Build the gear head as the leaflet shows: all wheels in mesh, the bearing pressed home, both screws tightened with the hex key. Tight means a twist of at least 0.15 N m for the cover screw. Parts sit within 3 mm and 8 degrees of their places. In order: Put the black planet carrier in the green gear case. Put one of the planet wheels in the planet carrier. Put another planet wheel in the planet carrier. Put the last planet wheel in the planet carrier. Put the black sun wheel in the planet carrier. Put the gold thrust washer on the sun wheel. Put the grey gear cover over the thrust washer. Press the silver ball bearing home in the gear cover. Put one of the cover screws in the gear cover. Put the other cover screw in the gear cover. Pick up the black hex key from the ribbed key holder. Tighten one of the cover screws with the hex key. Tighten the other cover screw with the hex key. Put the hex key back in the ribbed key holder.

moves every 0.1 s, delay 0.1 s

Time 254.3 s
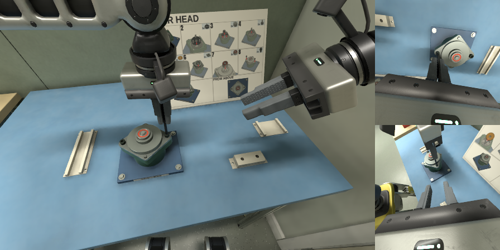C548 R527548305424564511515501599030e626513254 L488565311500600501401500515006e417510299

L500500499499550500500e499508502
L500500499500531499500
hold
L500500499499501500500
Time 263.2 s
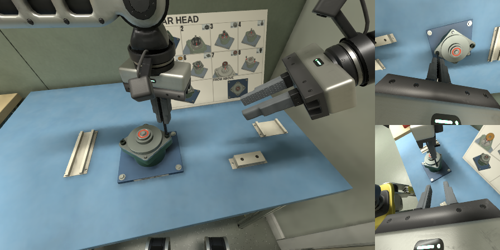C548 R527548305424564511515501599030e626512254 L487563311500600500400500505006e416507299

L500500501500448500500e501490497
L500500500500447500500e501490497
L500500500500447500500e501490497
L499500499500447500500e501490496
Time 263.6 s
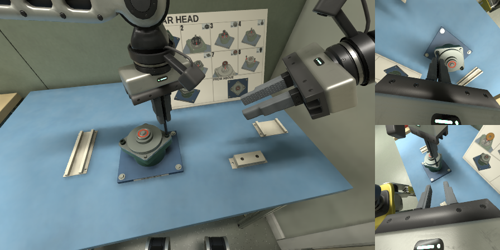C548 R527548305424564511515501599030e626512254 L487563311500600500427500431006e417503297

L500500499500447500500e501490496
L500500499500447500500e502490496
L500500499500447500500e502489495
L500500499500448500500e502488495
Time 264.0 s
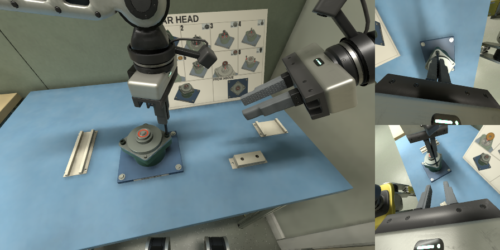C548 R527548305424564511515501599030e626512254 L487563310500600500511500401006e417498295

L500499499500448500500e503487495
L500499499500447500500e503487495
L501500500500447500500e504488494
L501500500500447499500e505487494
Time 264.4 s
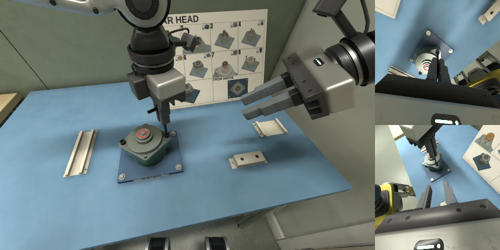C548 R527548305424564511515501599030e626512254 L487563309500600500579501439006e419492293

L501500500500447499500e505487494
L501500499500447500500e506486493
L500500499500447500500e507486492
L500500500500448500500e507486492
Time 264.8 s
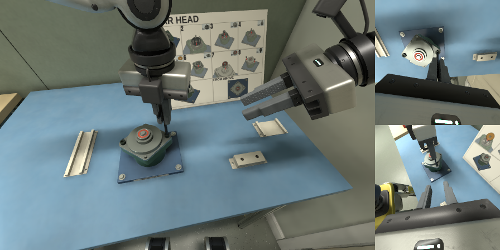C548 R527548305424564511515501599030e626512254 L488563309500600500599500516006e422486290

L501500500500448500500e509486492
L501500501500447500500e510485491
L500499501500447500500e510484490
L500499501500447500500e511484489
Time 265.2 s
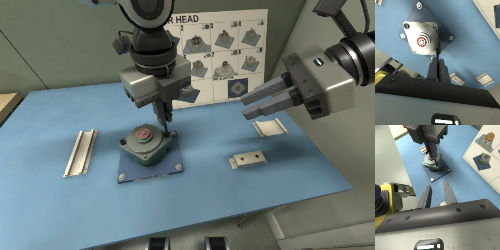C548 R527548305424564511515501599030e626512254 L488563310500600500556500583006e426480286

L500500501500451500500e512486489
L500502501500470500500
L500503500
L500504500500499500500
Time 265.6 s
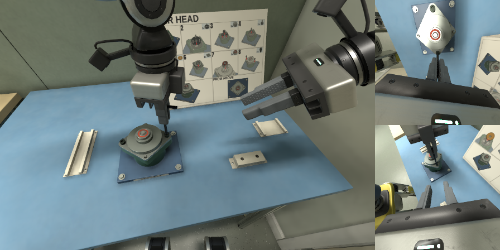C548 R527548305424564511515501599030e626512254 L488564310500600500512500599006e430476283

L500504500
L500503499500500500500
hold
hold
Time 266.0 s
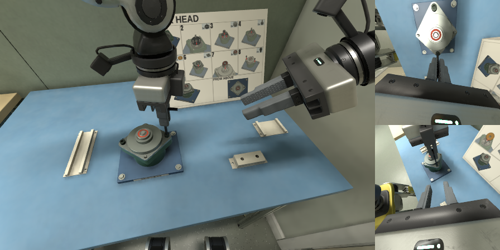C548 R527548305424564511515501599030e626512254 L488565310500600500512500599006e430476283

L499500500500523500500
L499500499500546500500
L499500499499552500500e487516511
L500500499499552500500e491514510
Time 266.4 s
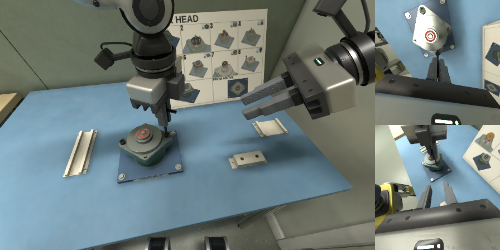C548 R527548305424564511515501599030e626512254 L488565310500600501554499584006e425481287

L500500499499553500500e491515510
L500500499499553500500e491516509
L500500499500553500500e492516508
L500499499500553500500e492515508
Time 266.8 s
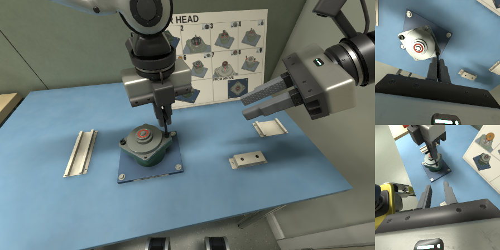C548 R527548305424564511515501599030e626512254 L488565309500600501600500508006e422487290

L500500499499553500500e493515508
L499500499499553500500e494514507
L499500499499553500500e494514506
L500500499499553500500e495514506
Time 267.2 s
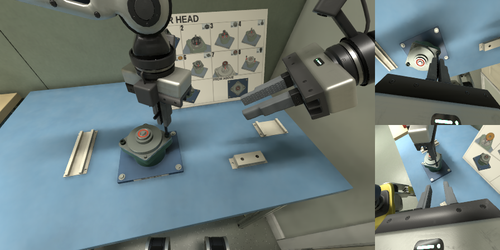C548 R527548305424564511515501599030e626512254 L487565309500600501581501441006e419494293

L499500500499553500500e496513505
L499500500499554500500e496512505
L499500500500553500500e497512505
L499500500500553501500e498511505
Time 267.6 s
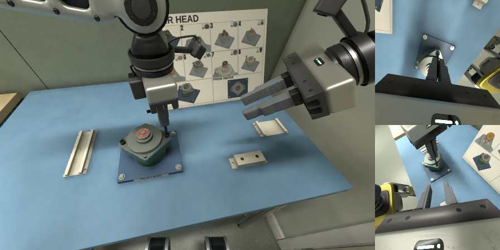C548 R527548305424564511515501599030e626512254 L487565310501600500512500401006e417499296

L500501500500553501500e499511504
L500501500499553501500e500511504
L500501500499553500500e500510504
L500501500500553500500e499510504
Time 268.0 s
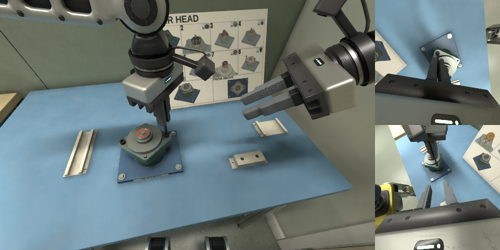C548 R527548305424564511515501599030e626512254 L487565311500600500428500430006e416504297

L500501500500554500500e500510504
L500501500500554500500e500510503
L501501500500553500500e500509503
L501501500500553500500e501509503
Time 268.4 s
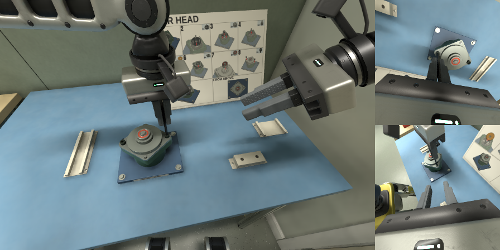C548 R527548305424564511515501599030e626512254 L487565311500600500400500495006e416508299

L501501500500553500500e501509503
L501500499500549500500e500508502
L500500499500531500500
L500500500
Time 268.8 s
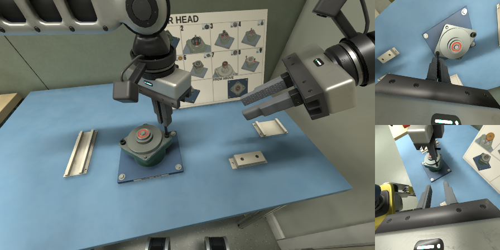C548 R527548305424564511515501599030e626512254 L488565311500600500423500564006e416511300

hold
hold
L500497500500498500500
L499494500500493500500
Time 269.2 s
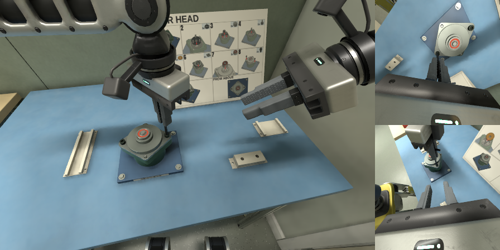C548 R527548305424564511515501599030e626512254 L488565311500600500425500567006e416511300

L499494500500475500500
L499498501500456500500e500491498
L499500501500449500500e500489497
L499500500500448500500e500490497
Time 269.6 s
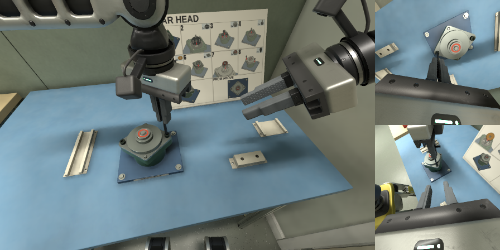C548 R527549305424564511515501599030e626513254 L487564311500600500403500525006e416508299

L500500499500447500500e501491497
L500499499500447500500e501490496
L499500499500448500500e501490496
L499500500500447500500e501490496
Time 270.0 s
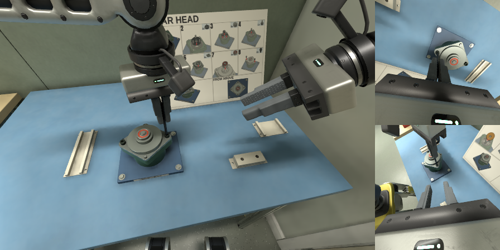C548 R527548305424564511515501599030e626512254 L487563311500600500421500439006e416503297

L499500500499447500500e501490497
L500500499499447500500e502490496
L500500499500447500500e502489496
L500500499500448500500e502489496
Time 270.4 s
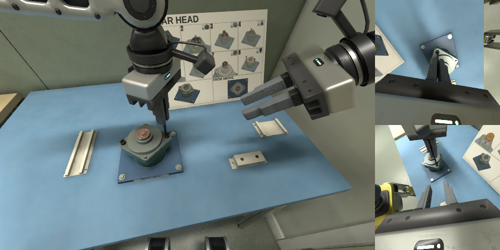C548 R527548305424564511515501599030e626512254 L486564310500600500480500402006e417499295

L501499500500448500500e503488495
L501500500500447500500e504488495
L501500500500447500500e504488495
L500500499500447500500e504487494
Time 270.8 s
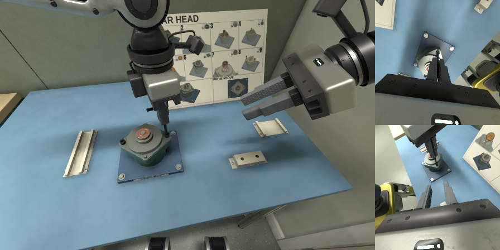C548 R527548305424564511515501599030e626512254 L487564310500600500557500418006e419493293

L500499499500447500500e505487493
L501499499500447500500e506486493
L501500500500447500500e507486493
L500500500500448500500e507486493
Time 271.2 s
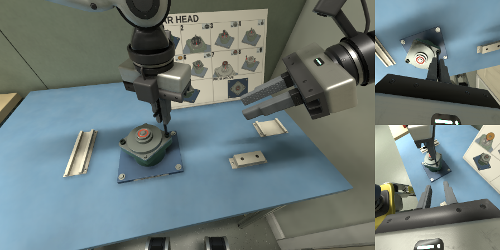C548 R527548305424564511515501599030e626512254 L487563309500600500600500496006e421487290

L500500500500448500500e507486492
L501500500500447500500e509485491
L501500501500447500500e510485490
L501500501500447500500e511485490
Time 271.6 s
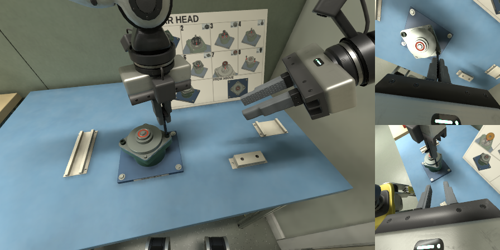C548 R527548305424564511515501599030e626512254 L488564310500600500579500562006e425481286

L500500501500447500500e512485489
L500500500501451500500e512485489
L501501500501470500500e508491494
L500503500500490500500e504498499
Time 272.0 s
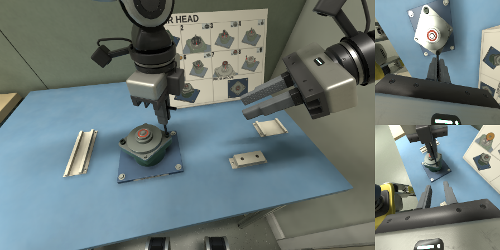C548 R527548305424564511515501599030e626512254 L488564310500600500513500599006e430475282

L500504500
L500503500
L500502500
hold
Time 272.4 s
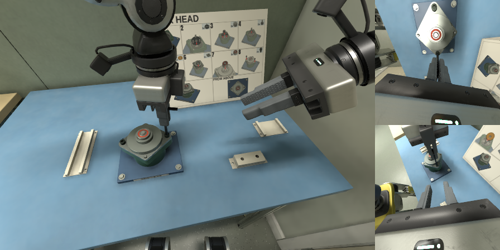C548 R527548305424564511515501599030e626512254 L488565310500600500512500599006e431475283

hold
hold
L500500500500523500500
L500500499500545500500
